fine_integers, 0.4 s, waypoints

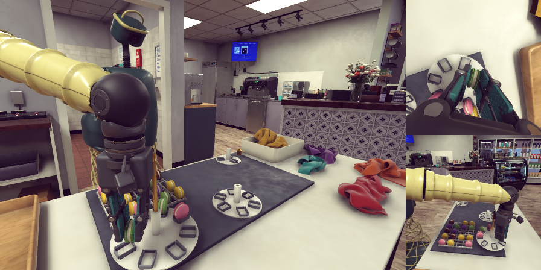R 881 -426 924, -1 0 -100, -70 -71 0, 21. Camera 1190 -568 1180, -66 71 -24, 73 68 2
88081,-42620,92425,-29074,11880,165,2101

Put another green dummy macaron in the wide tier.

90433,-41042,89507,-28839,12389,-20,14
